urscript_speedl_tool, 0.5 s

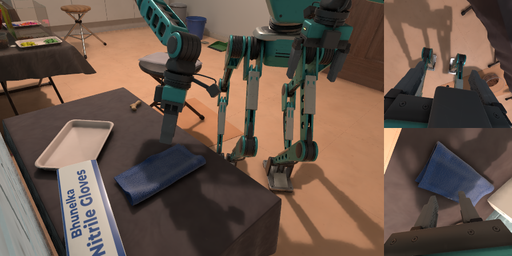R -41 360 503, -15 95 -28, -6 -29 -95, 43. L 316 228 610, 0 100 0, -100 0 6, 94. Camera 432, 3 56 83, 100 -5 0

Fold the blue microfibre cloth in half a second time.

speedl(in_tool([0.051, -0.007, -0.001, 0.15, 0.12, 0.67]), a=5) # right
rq_move(145) # right
speedl(in_tool([0.000, 0.000, 0.000, 0.00, 0.00, 0.00]), a=5) # left
rq_move(0) # left
